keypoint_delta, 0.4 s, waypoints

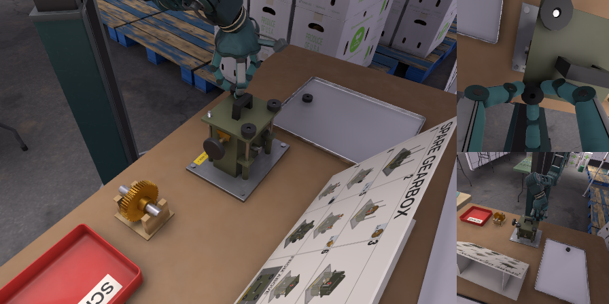R 22 407 622, 1 100 0, -78 0 -62, 26, tips 0 -22 150, 18 11 151, -18 10 150. Base. Camera 571, 1 70 71, 100 -1 0

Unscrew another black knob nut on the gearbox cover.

R502502501506500497489499506t500499500i500499500m500499499 B500500500
